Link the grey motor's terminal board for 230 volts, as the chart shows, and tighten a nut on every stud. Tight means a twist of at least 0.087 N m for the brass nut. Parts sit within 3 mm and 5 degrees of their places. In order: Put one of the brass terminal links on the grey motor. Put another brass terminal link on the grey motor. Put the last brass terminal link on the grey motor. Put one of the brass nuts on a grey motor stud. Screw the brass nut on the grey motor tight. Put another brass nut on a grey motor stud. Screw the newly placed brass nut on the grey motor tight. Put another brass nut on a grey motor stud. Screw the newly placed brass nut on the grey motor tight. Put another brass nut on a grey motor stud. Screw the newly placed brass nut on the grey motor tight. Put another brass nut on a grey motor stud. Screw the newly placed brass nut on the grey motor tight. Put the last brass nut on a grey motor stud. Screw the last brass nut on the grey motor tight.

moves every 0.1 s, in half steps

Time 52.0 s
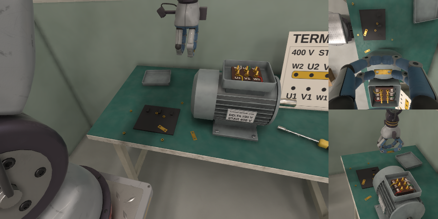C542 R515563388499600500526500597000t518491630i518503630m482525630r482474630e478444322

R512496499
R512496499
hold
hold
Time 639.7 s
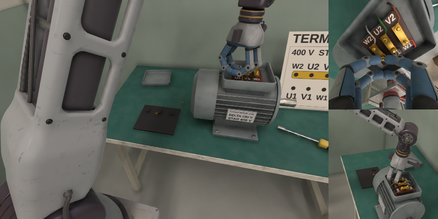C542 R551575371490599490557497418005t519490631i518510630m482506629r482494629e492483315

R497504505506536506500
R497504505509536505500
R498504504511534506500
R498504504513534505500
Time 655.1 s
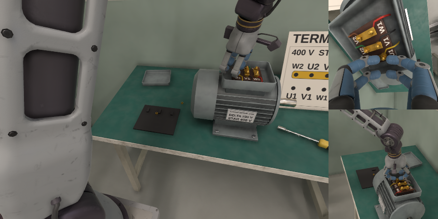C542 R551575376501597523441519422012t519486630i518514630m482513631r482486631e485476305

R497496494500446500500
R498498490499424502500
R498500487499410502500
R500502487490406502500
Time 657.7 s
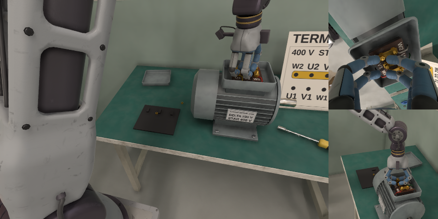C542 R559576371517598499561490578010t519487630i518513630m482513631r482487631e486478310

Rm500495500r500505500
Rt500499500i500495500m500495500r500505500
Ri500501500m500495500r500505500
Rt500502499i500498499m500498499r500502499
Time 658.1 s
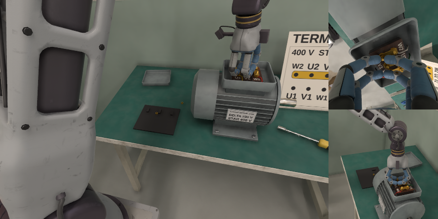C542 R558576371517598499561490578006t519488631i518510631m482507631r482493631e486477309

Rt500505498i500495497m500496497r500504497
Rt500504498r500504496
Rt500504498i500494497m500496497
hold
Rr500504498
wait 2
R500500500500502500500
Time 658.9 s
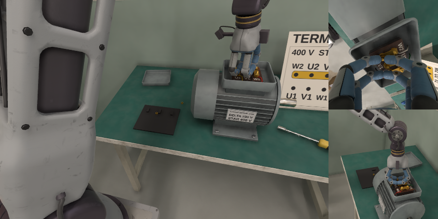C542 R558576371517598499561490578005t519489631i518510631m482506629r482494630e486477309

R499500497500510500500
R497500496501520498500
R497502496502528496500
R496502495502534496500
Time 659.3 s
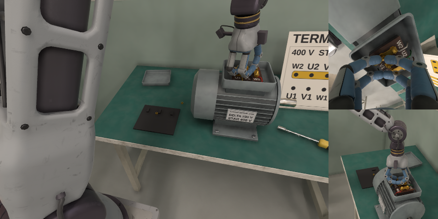C542 R558576370519598498573488567005t519489630i518510631m482506629r482494630e485477310

R496502495505536496500
R495502497506536494500
R495502497504536493500
R495502497501538494500
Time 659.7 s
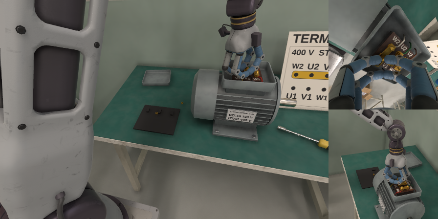C542 R557576369522597495588483544005t519490630i518510631m482506629r482494630e484477309

R495502497502538496500
R494502499501538498500
R494502499501538498500
R494502499498536499500
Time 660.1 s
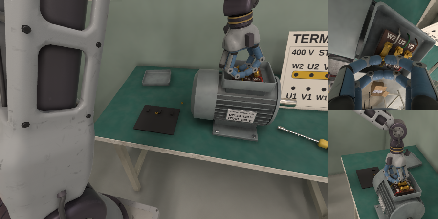C542 R555576369521597490596481518005t519490630i518510631m482506629r482494630e484477311

R494502499498536499500
R493502501500538500500
R495502502500538500500
R495502502500536500500
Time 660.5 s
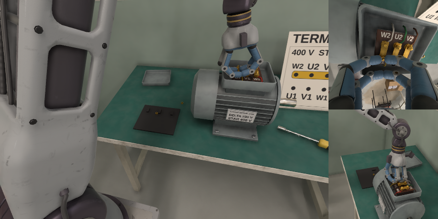C542 R554576369518597484598481491005t519490630i518511631m482506629r482494630e485479313

R495502502500536500500
R495502502500538500500
R495502502500538500500
R496502503500536500500
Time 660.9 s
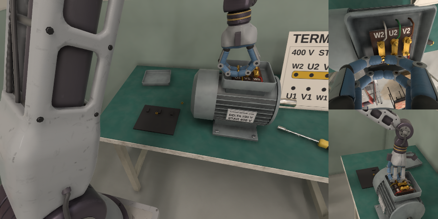C542 R553576369513597480591480464005t519490630i518511631m482506629r482494630e486480315

R495502504499536502500
R495502504501536503500
R496502503504536505500
R496502503507536508500t500502499i500492496
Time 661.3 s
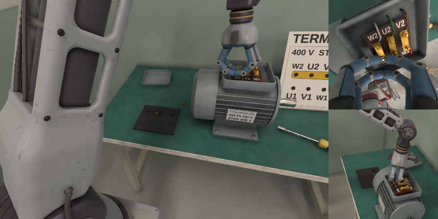C542 R552576370505598479579484440005t519490630i518510631m482506629r482494630e489482317

R498502504509534512500
R498502504511532513500
R498502504512534511500
R498504504512534511500
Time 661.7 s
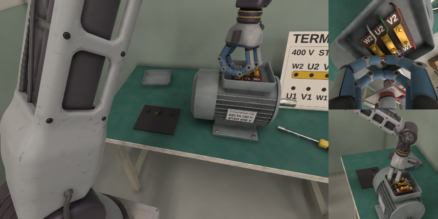C542 R551576370492599488562495421005t519490630i518510631m482506629r482494630e492483316

R497504505510534507500
R497504505506536506500
R497504505509536505500
R497504505511534506500
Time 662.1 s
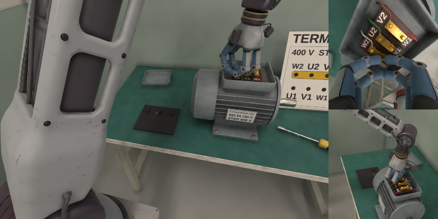C542 R550576371487599497539503408005t519489630i518510630m482506629r482494630e493482314

R497504505513534505500
R497504505516532504500
R498504504518532505500
R500504504516534504500
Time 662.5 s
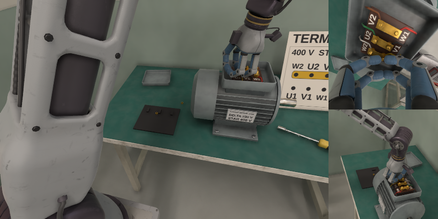C542 R550576373484598512515514402005t519489631i518510630m482506629r482494630e492480309

R499504506512536502500
R501504507506536501500
R501504507504536500500
R500504509503536499500
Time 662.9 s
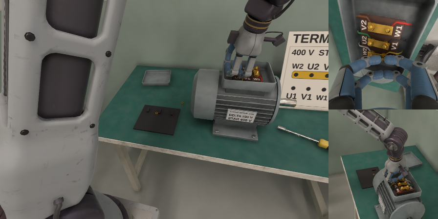C542 R550576374489597520488519403005t519489631i518510630m482506629r482494630e490478306

R500504509500536500500
R502504510500536500500
R502504508500536500500
R502504508500538500500
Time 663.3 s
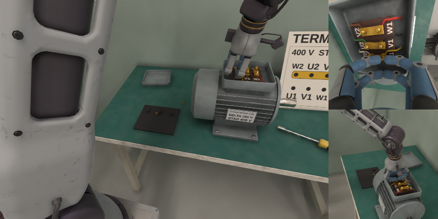C542 R550576375495597522461519410005t519489630i518510630m482506629r482494630e488477306

R502504508500538500500
R504504509502534501500
R502504508502528501500
R500500500500500500500
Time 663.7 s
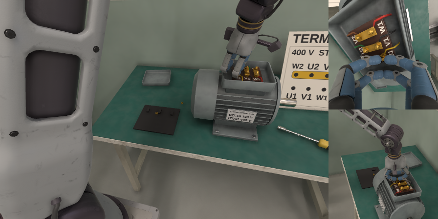C542 R551576376500597523442519421005t519489630i518510630m482506629r482494630e486476305

R498502499500492500500
R500504500500496500500
hold
hold
hold
R500500500500500500500
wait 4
Rt500503499i500497498m500498499r500502499
Rt500501500i500499500m500499500r500501500
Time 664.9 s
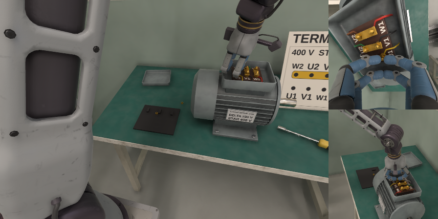C542 R551576376499597523445519419005t519489631i518509630m482507630r482493630e486476305

Rt500499500i500501500m500501500r500499500
hold
Rt500498500i500502500m500501500r500499500
Rt500498500i500502500m500501500r500499500
Rt500497500i500503500m500504500r500496500
Rt500499500m500505500r500495500
Ri500502500m500505500r500495500
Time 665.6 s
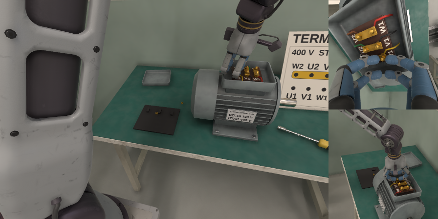C542 R551576376499597523445518418011t519485631i518513630m482511630r482489630e486476305

hold
R500498500500498500500
R498494499500492500500
R497492496500478500500m500501500
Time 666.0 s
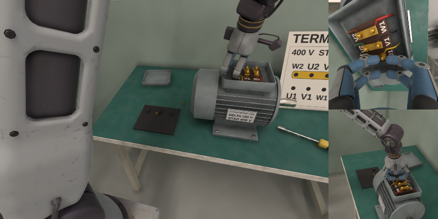C542 R550575376498597523449518416012t519486631i518513630m482513630r482487630e486476305

R497494494500454500500
R498498490500430500500
R499500488499414502500
R500500487490408502500
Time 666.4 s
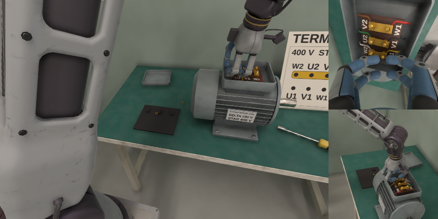C542 R550575373486598517499517401012t519486631i518513630m482514630r482487630e489478306

R501500489475410496500
R502500492467412489500
R504500493469412486500
R506500492473410483500
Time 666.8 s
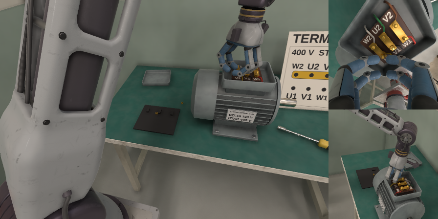C542 R550574370493599488561495421012t519486631i518513630m482514630r482486630e492482314

R506500492477410479500
R508502493485410481500
R511500492494406490500
R512500495497404496500
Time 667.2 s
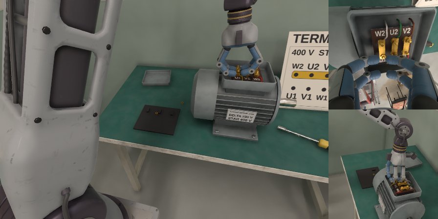C542 R553575368515597482596481479012t519486631i518513630m482514630r482486630e486480314

R514500496498404499500
R514500499499404502500
R515500501499404506500
R513500505497410510500
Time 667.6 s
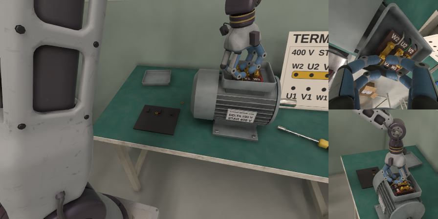C542 R556575369521598495587484547012t519486631i518513630m482514630r482486630e483477309

R511500506494420511500
R508500506494436508500
R504504505496460503500
R502506501499482502500
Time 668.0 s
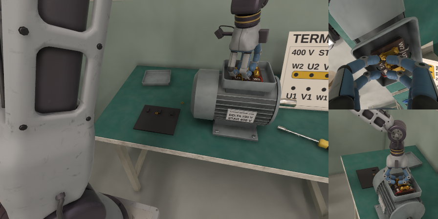C542 R558575370518598499562490578012t519486631i518513630m482514630r482486630e485477309

hold
hold
R499500502500500500500
hold
hold
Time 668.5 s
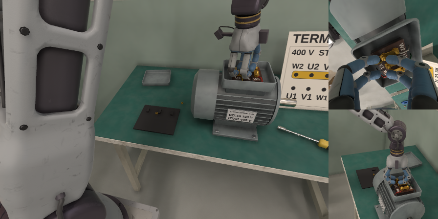C542 R558576370517598499561490578012t519486631i518514630m482514630r482486630e485477309

R504502502t500502499i500499500r500501500
R505502503t500506499i500495500m500496500r500504500
hold
Rt500504500i500495500r500505500
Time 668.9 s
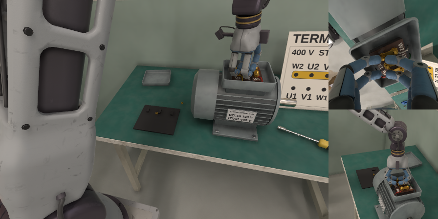C542 R558576371517598499561490578005t519489631i518511631m482512630r482489630e486477309

Rt500498500i500499500m500496501r500505500
Rm500496501
Ri500500499m500496500r500504500
Rt500501500i500498499m500499499r500501500
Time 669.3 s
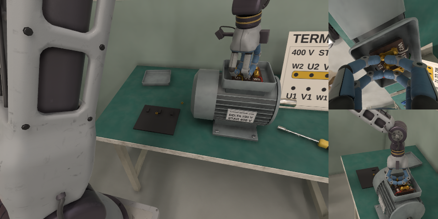C542 R558576371517598499561490578007t519488631i518510631m482508631r482494631e486477309

Rt500504499i500495498m500497498r500503498
Rt500504498i500494497m500496497r500504497
Rt500504498i500493497m500495497r500505497
hold
hold
